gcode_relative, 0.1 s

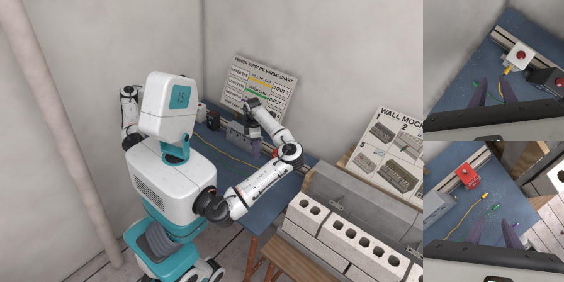R 467 -92 201, 6 -15 -99, -75 -66 6, 48. L 556 495 108, 22 20 -95, 69 -72 0, 34. Base. Camera -391 -615 1130, 55 52 -66, 69 -72 0

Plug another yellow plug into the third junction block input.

T1 G91 G1 X6.0 Y-2.8 Z-8.1 A-0.4 B-0.6 C-3.5 S38.9
T2 G91 G1 X-4.2 Y2.2 Z0.4 A-0.1 B-0.1 C3.6 S34.5
